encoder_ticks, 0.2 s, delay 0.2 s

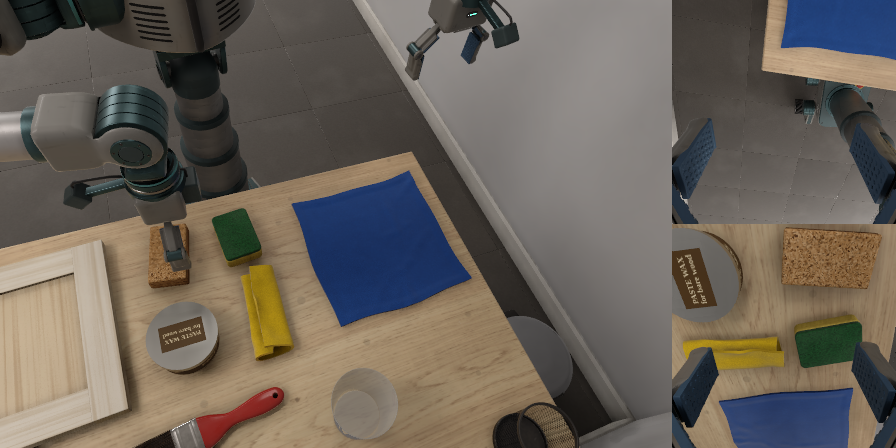R joints 104 41 -93 114 -80 91 -6, 426 -137 160, 1 0 -100, -98 20 -1, 96. L joints -11 124 29 119 125 -84 40, 361 327 268, 0 0 -100, 0 -100 0, 96. Torso joints 383. Base. Camera 806 -123 741, -44 30 -85, 45 89 8
3232,2511,988,3345,1140,3079,1984,96,1918,3456,2373,3403,3465,1088,2501,96,383,0,0,2048

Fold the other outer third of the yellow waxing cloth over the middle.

done
